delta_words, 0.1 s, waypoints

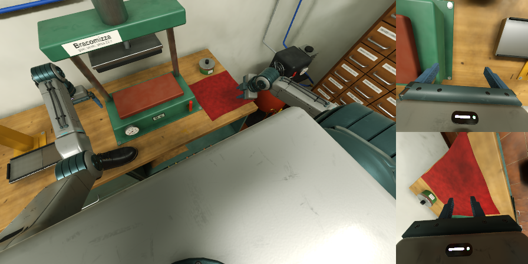R 218 624 553, -29 86 43, 0 45 -89, 40. L -525 593 418, 0 100 0, -89 0 -47, 110. Camera 1595, 0 89 45, 100 0 0

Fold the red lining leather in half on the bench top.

R left 29 down 32 away 15 tipaway 14 ccw 17 tipright 8 L down 1 tipaway 0
